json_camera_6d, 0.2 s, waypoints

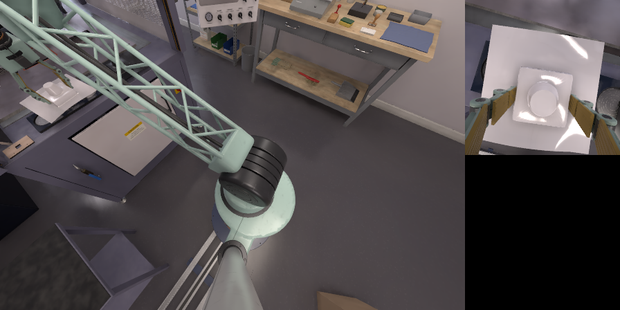R -904 -324 797, -11 39 91, 48 -78 40, 115. Base. Camera 1564, 0 -45 -89
{"arm": {"position": [-0.904, -0.324, 0.797], "rotation": [-0.872, -0.479, 0.100, 0.477, -0.785, 0.396], "gripper": 0.115}, "base": [0.000, 0.000, 0.000]}

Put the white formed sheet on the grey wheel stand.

{"arm": {"position": [-0.839, -0.266, 0.764], "rotation": [-0.873, -0.477, 0.105, 0.477, -0.785, 0.395], "gripper": 0.096}, "base": [0.000, 0.000, 0.000]}
